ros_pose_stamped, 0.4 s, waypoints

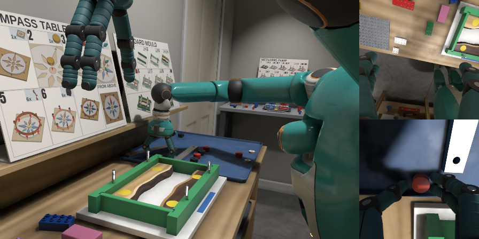R 553 -246 882, 0 -1 -100, -100 8 0, 35, tips 0 -26 145, 12 25 147, -12 26 146. L 470 337 1199, 0 0 -100, 0 -100 0, 126, tips 0 75 145, 12 -74 147, -12 -74 147. Base. Camera 298 702 1218, 19 -96 -19, -98 -20 5
right_pose: {position: {x: 0.5531, y: -0.2456, z: 0.8816}, orientation: {x: 0.678, y: -0.735, z: 0.003, w: 0.001}}
right_gripper: {position: 0.0349}
right_thumb: {thumb_x: 0.0000, thumb_y: -0.0264, thumb_z: 0.1453}
right_index: {index_x: 0.0115, index_y: 0.0253, index_z: 0.1467}
right_middle: {middle_x: -0.0115, middle_y: 0.0258, middle_z: 0.1464}
left_pose: {position: {x: 0.4700, y: 0.3367, z: 1.1992}, orientation: {x: 1.000, y: 0.001, z: 0.000, w: 0.000}}
left_gripper: {position: 0.1261}
left_thumb: {thumb_x: 0.0000, thumb_y: 0.0751, thumb_z: 0.1454}
left_index: {index_x: 0.0115, index_y: -0.0741, index_z: 0.1465}
left_middle: {middle_x: -0.0115, middle_y: -0.0741, middle_z: 0.1465}
base: {forward: 0.0000, left: 0.0000, turn_left: 0.000}

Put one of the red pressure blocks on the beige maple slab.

right_pose: {position: {x: 0.5532, y: -0.2455, z: 0.8819}, orientation: {x: 0.678, y: -0.735, z: 0.003, w: 0.001}}
right_gripper: {position: 0.0199}
right_thumb: {thumb_x: 0.0000, thumb_y: -0.0187, thumb_z: 0.1453}
right_index: {index_x: 0.0115, index_y: 0.0167, index_z: 0.1467}
right_middle: {middle_x: -0.0115, middle_y: 0.0188, middle_z: 0.1463}
left_pose: {position: {x: 0.4699, y: 0.3365, z: 1.1992}, orientation: {x: 1.000, y: 0.001, z: 0.000, w: 0.000}}
base: {forward: -0.0001, left: -0.0002, turn_left: 0.000}
